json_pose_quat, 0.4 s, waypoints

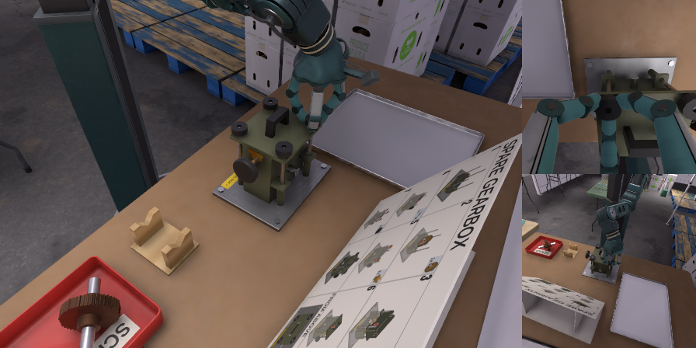R 331 -359 160, 0 0 -100, -98 -21 0, 19, tips 0 -18 151, 15 9 151, -15 9 150. Base. Camera 120 -893 571, 14 69 -70, 98 -19 1
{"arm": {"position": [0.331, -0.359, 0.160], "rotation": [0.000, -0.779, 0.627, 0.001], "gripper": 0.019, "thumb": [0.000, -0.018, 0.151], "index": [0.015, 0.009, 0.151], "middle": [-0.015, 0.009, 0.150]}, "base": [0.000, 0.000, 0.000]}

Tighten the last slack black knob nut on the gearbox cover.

{"arm": {"position": [0.332, -0.359, 0.160], "rotation": [0.000, -0.705, 0.709, -0.001], "gripper": 0.003, "thumb": [0.000, -0.002, 0.143], "index": [-0.007, -0.004, 0.137], "middle": [0.005, -0.003, 0.138]}}
